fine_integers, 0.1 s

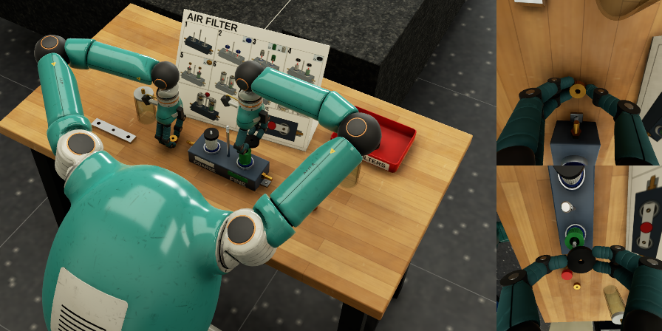R 402 -56 967, 0 0 -100, 100 0 0, 32, tips 0 -24 129, 12 24 130, -12 26 130. L 397 191 856, 0 0 -100, 100 0 0, 17, tips 0 17 145, 12 -16 146, -12 -18 146. Base. Camera -653 -660 2337, 55 32 -77, 50 -86 0
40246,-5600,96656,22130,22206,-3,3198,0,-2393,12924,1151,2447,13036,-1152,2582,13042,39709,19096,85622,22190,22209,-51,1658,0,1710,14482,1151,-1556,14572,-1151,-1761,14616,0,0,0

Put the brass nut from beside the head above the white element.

39482,-4355,95956,22164,22239,6,1667,0,-1865,12722,1151,2040,12831,-1152,1922,12855,39710,19097,85722,22185,22211,-45,85,0,500,13995,1152,-633,14304,-1152,-702,14237,-10,-9,0
